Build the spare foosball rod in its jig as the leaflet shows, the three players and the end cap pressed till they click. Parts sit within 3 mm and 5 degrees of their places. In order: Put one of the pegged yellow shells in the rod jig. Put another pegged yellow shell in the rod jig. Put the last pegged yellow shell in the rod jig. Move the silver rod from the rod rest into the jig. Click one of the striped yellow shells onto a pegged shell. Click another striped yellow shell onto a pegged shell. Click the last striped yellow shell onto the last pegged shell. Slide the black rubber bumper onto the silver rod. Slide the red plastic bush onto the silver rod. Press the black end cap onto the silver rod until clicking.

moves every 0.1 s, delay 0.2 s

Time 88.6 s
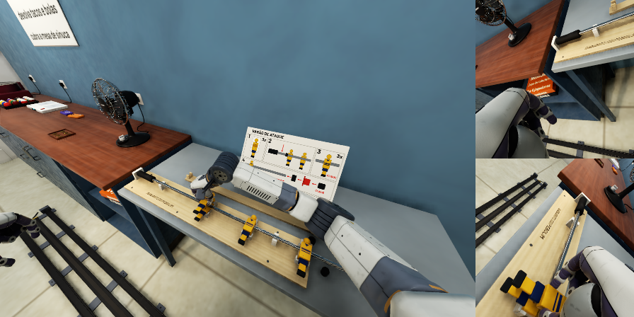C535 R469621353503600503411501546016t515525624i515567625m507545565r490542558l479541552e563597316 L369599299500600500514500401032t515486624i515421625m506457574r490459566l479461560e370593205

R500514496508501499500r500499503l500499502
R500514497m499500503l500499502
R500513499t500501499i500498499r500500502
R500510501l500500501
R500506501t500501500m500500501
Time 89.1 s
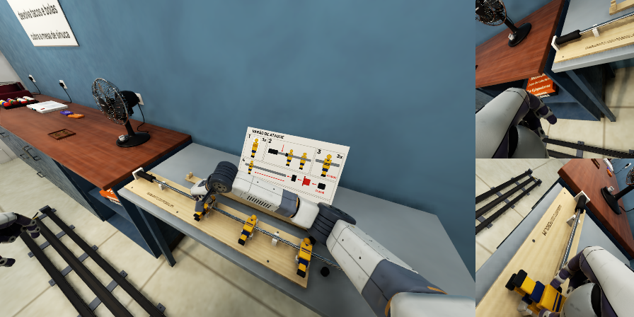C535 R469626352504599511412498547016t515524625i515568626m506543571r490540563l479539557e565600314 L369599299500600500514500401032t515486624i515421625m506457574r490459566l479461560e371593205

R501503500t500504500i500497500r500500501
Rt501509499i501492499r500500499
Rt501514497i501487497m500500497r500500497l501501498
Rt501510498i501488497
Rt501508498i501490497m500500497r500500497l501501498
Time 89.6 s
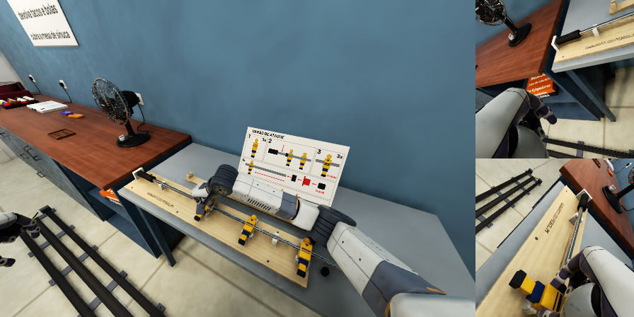C535 R469628352504599512412498547015t515525624i515568626m506543572r490541563l478539557e565601313 L369600299500600500514500401032t515486624i515421625m506457574r490459566l479461560e371593205

R500502501t501509498m500500497r500500497l500500498
R500503501t501510498m500500497l500500498
R500504501t501514497i502487497m500500497r500501497l500500498
R500505501t502520495i503482495m500500497l500501498
R500506501t502520494i503481494m500501498l500501498
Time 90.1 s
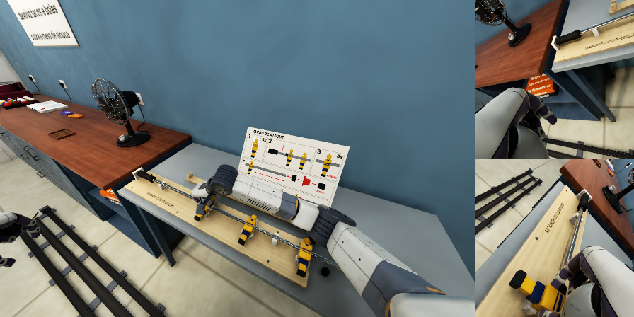C535 R469628352504599512412498547015t515525624i515567625m506543566r490541559l479540554e565601313 L369600299500600500514500401032t515486624i515421625m506457574r490459566l479461560e371593205

Ri503482494m500501498r500501498
R500502501t501518495i502483495m500501499l500501499
R501499501
R501497501
R501495501
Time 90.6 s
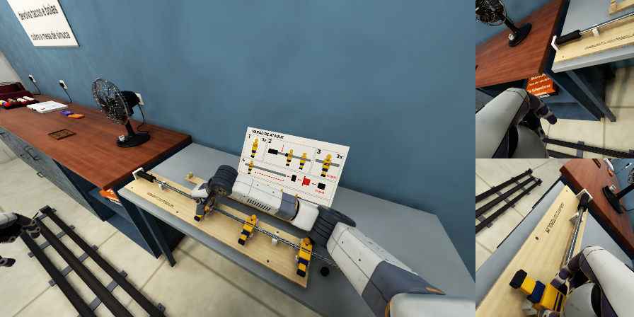C535 R469629352504599512412498547015t515526624i516566625m506544563r490542556l478542551e565602313 L369599299500600500514500401032t515486624i515421625m506457574r490459566l479461560e371593205

hold
R500496500t502516496i503484495m500501499r499501500
Rt501515496
Ri502485496
hold
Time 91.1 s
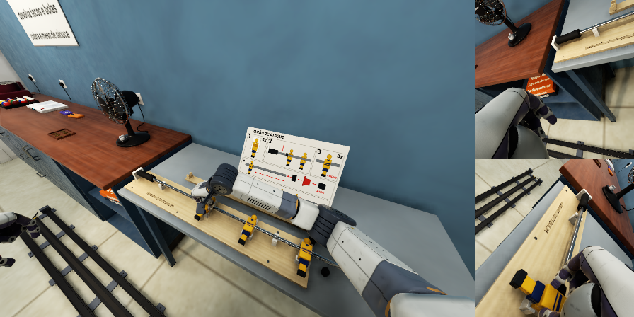C535 R469628352504599511412498547015t515526624i516567625m506545563r490543556l478542551e565601313 L369600299500600500514500401032t515486624i515421625m506457574r490459566l479461560e371593205

R500499499t501508498i501492498
R500501499t501500500i501500500
R500502500t500498500i500502500
Rt500496500i500504500
R500496499t500491500i500510500m500499503r500499502l500499501
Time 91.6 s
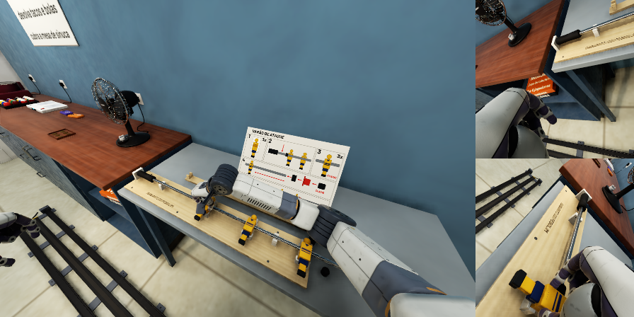C535 R469628352504599511412498547018t516524624i516568626m506545562r490543556l478542551e565601313 L369600299500600500514500401032t515486624i515421625m506457574r490459566l479461560e371593205

R500487498t500491500i500511500m500498507r500500504l501498505
R503477496501499499500t500495500i500507500m500498507r500499504l500499503
R511469494503498498500i499502500m500499507r500498506l501498503
R527473490507494496500m500500505r500498505l501498503e526485504
R547483487512490494500i500499500r500499504
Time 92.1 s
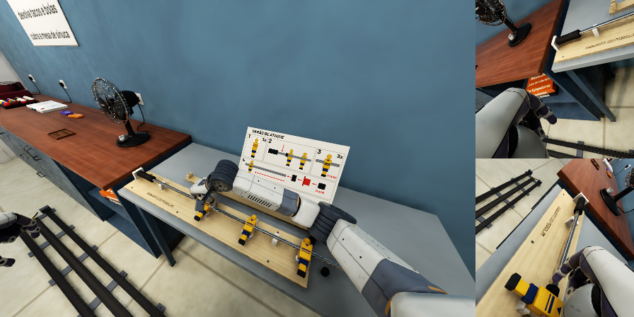C535 R470622351504599513412498547031t515515624i516579626m506543569r490542560l478540555e565599314 L369600299500600500514500401032t515486624i515421625m506457574r490459566l479461560e371593205

R560495486515487493500i500499500m500501502l500500502
R561500486515487493500r500500502
R550500488513489494500l500500501
R538500491510491496500l500500501
R524500495506494497500l500500501
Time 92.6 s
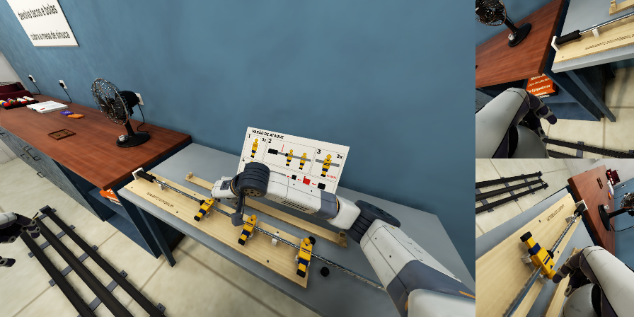C535 R493616346509593535405498530031t515515624i515578626m506544574r490540566l479539558e586595311 L369599299500600500514500401032t515486624i515421625m506457574r490459566l479461560e370593205

hold
hold
R499501500
hold
B500500499
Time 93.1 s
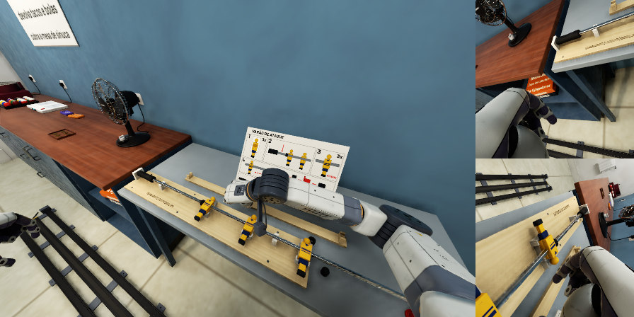C535 R502615345510590543403499523031t515515624i515578626m506544574r490540566l479539559e599593305 L369600299500600500514500401032t515486624i515421625m506457574r490459566l479461560e371593205

B501501494
B502504484
B504507472
B507509461
R500500501 B508511451
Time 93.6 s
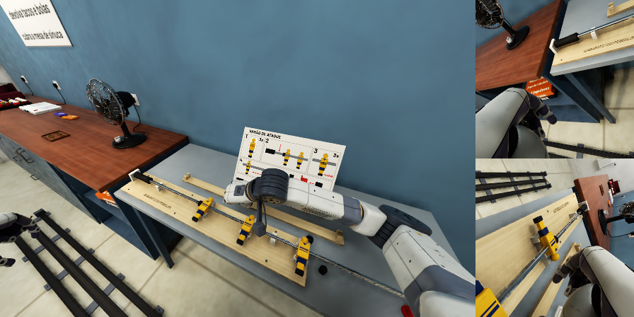C535 R502615344510590543403500523031t515515624i515578626m506544574r490540566l479539559e598593306 L369599299500600500514500401032t515486624i515421625m506457574r490459566l479461560e371593204

B509514441
B509517433
B509520426
B509521422
B509522419
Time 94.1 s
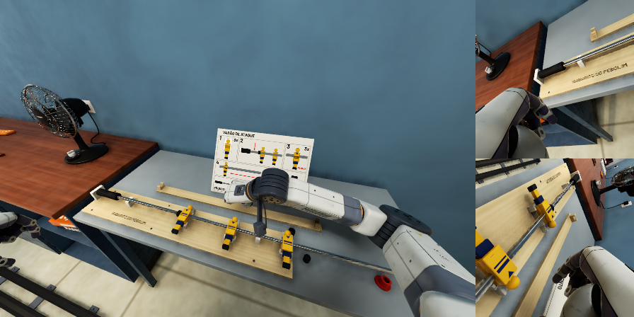C535 R502615344510590543403500523031t515515624i515578626m506544574r490540566l479539559e597593308 L369600299500600499514499401032t515486624i515421625m506457574r490459566l479461560e372593201

B508523417
B506523418
B504522422
B503521425
B501520431
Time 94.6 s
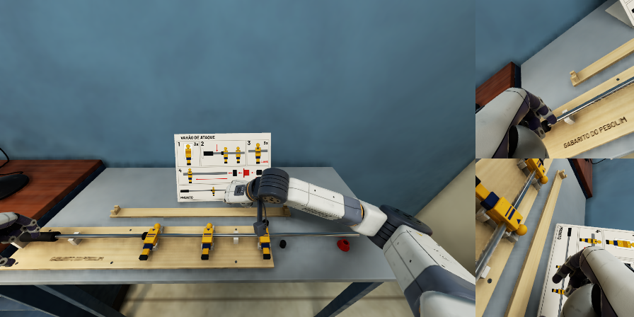C535 R502615344510590542403500523031t515515624i515578626m506544574r490540566l479539559e597593308 L369600299500600499514499401032t515486624i515421625m506457574r490459566l479461560e372593201

B500518438
B500515448
B499511457
B499508467
B500505480
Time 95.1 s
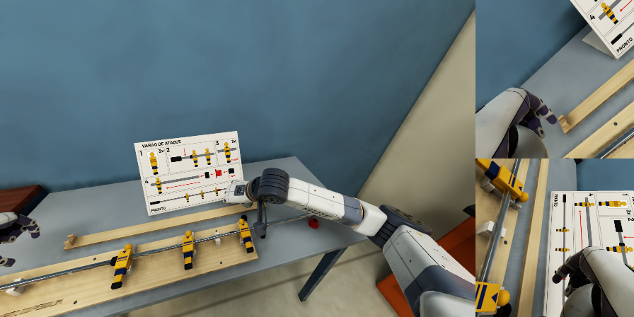C535 R502615344510590543403500523031t515515624i515578626m506544574r490540566l479539559e599593305 L369600299500600499514499401032t515486624i515421625m506457574r490459566l479461560e371593205

B500503492
hold
hold
hold
hold
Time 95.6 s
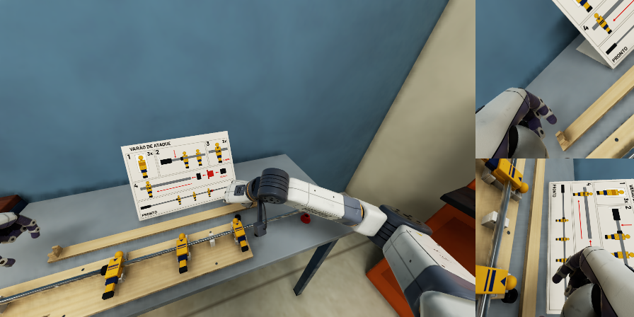C535 R502615344510590543403500523031t515515624i515578626m506544574r490540566l479539559e599593305 L369600299500600499514499401032t515486624i515421625m506457574r490459566l479461560e371593205

hold
hold
hold
R498512499
R497524498
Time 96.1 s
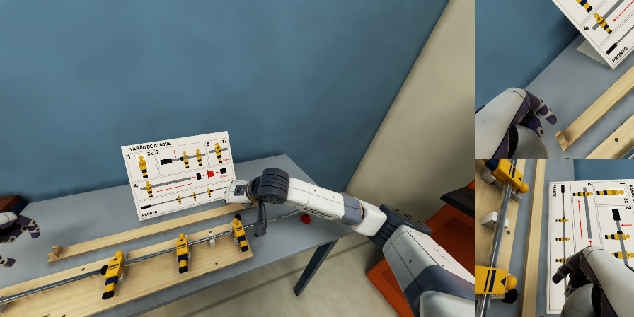C535 R502615344510590543403500523031t515515624i515578626m506544574r490540566l479539559e599593305 L369600299500600500514500401032t515486624i515421625m506457574r490459566l479461560e371593205

R497530498499499500500
R498525499
R498516499
hold
hold
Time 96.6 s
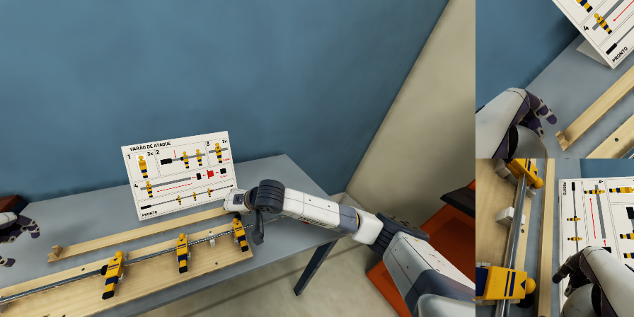C535 R501625344510590542403500522031t515515624i515578626m506544574r490540566l479539559e598597303 L369600299500600500514500401032t515486624i515421625m506457574r490459566l479461560e371593205

hold
hold
hold
R501499501
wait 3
R500516503t500505500i500494500
